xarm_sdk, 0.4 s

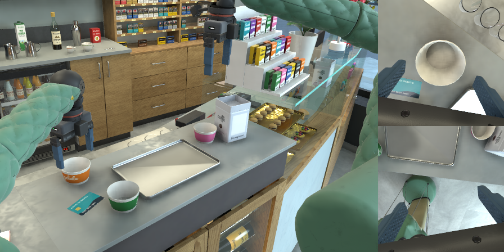R 503 -475 346, 0 0 -100, 0 -100 0, 110. L 823 -235 84, 0 0 -100, 0 -100 0, 106. Camera 162 366 609, 40 -80 -45, -88 -46 4
right.set_servo_cartesian([503.4, -474.9, 346.3, -179.9, 0.1, 0.0])
right.set_gripper_position(850)
left.set_servo_cartesian([823.4, -235.0, 83.9, -179.8, 0.1, 0.1])
left.set_gripper_position(819)

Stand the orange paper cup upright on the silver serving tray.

right.set_servo_cartesian([504.0, -474.4, 346.3, -180.0, 0.0, 0.0])
left.set_servo_cartesian([826.6, -232.8, 48.0, -179.8, 0.2, 0.1])
left.set_gripper_position(634)
